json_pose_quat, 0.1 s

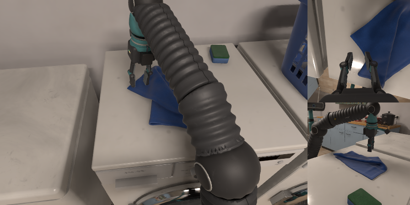R 557 187 67, -1 13 -99, 26 -96 -13, 34. Camera 94 187 462, 67 -7 -74, -11 -99 -1
{"arm": {"position": [0.557, 0.187, 0.067], "rotation": [0.065, -0.989, -0.131, -0.004], "gripper": 0.034}}

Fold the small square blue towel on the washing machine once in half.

{"arm": {"position": [0.586, 0.220, 0.059], "rotation": [0.025, -0.985, -0.170, -0.003]}}
